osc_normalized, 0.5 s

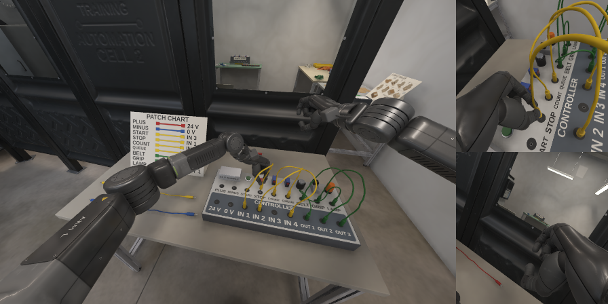R 582 -241 1156, 56 28 -78, 80 6 59, 12, tips 17 28 106, 18 66 108, 6 44 74, -10 40 66, -21 39 60. L 521 -140 918, -29 -17 -94, -52 86 1, 0, tips 14 -37 124, 16 -54 126, 6 -45 63, -10 -43 56, -22 -42 51. Base. Head 0 34. Camera 107 -3 1383, 79 0 -61, 0 -100 0

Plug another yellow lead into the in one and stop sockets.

[0.000, 0.000, 0.000, 0.000, 0.000, 0.000, 0.76, 0.000, 0.000, 0.000, 0.000, 0.000, 0.000, 0.000, 0.000, 0.000, 0.000, 0.000, 0.000, 0.000, 0.000, 0.000, 0.007, 0.009, -0.073, -0.077, -0.013, -0.001, 1.00, 0.000, 0.000, 0.000, 0.000, 0.000, 0.000, 0.000, 0.000, 0.000, 0.000, 0.000, 0.000, 0.000, 0.000, 0.000, 0.000, 0.000, 0.000, 0.000, 0.000]
